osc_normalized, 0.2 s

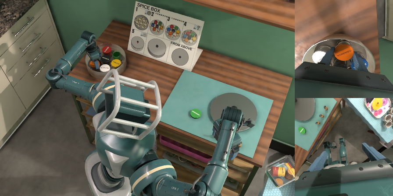R 350 -227 1131, 0 0 -100, 0 -100 0, 110. L 92 660 857, 0 1 -100, -8 100 1, 57. Base. Camera -147 -690 2348, 22 54 -81, 90 -43 -4

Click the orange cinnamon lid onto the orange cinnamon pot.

[0.000, 0.000, 0.000, 0.000, 0.000, 0.000, -1.00, 0.001, 0.000, 0.031, 0.000, 0.000, 0.000, 0.15, 0.000, 0.000, 0.000]
